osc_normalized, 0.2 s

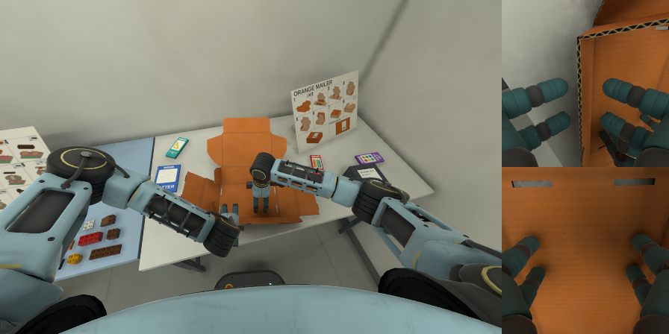R 428 -63 16, 0 0 -100, -100 5 0, 90, tips 18 -53 131, 19 53 131, -19 53 131, -19 -53 131. L 324 52 44, 43 -2 -90, 90 -4 43, 27, tips 19 22 109, 19 -22 109, -19 -22 109, -19 22 109. Base. Head -4 54. Camera 124 -5 652, 59 -4 -81, -7 -100 0

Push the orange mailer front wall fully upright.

[0.000, 0.000, 0.000, 0.000, 0.000, 0.000, -0.54, 0.000, 0.000, 0.000, 0.000, 0.000, 0.000, 0.000, 0.000, 0.000, 0.000, 0.000, 0.000, 0.030, -0.001, -0.003, 0.005, 0.116, 0.000, 0.65, 0.000, -0.013, 0.000, 0.000, 0.008, 0.000, 0.000, 0.010, 0.001, 0.000, -0.010, 0.001, 0.000, 0.000, 0.000, 0.000, 0.000]
